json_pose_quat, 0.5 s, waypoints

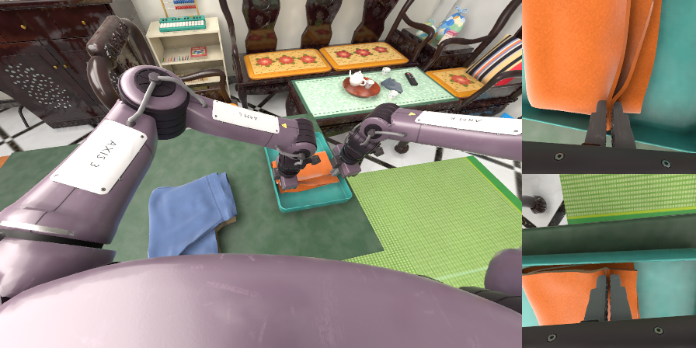R 505 -272 803, 13 3 -99, -97 -22 -13, 3. L 458 -68 801, 19 4 -98, -96 -21 -20, 5. Base. Head 2 58. Camera 126 0 1377, 53 2 -85, 4 -100 0
{"right": {"position": [0.505, -0.272, 0.803], "rotation": [0.051, -0.779, 0.624, -0.041], "gripper": 0.003}, "left": {"position": [0.458, -0.068, 0.801], "rotation": [0.074, -0.775, 0.624, -0.064], "gripper": 0.005}, "base": [0.000, 0.000, 0.000], "head": [0.037, 1.004]}

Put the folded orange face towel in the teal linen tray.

{"right": {"position": [0.502, -0.272, 0.810], "rotation": [0.137, -0.768, 0.616, -0.110], "gripper": 0.004}, "left": {"position": [0.456, -0.069, 0.808], "rotation": [0.137, -0.766, 0.618, -0.113], "gripper": 0.004}, "head": [0.038, 1.004]}
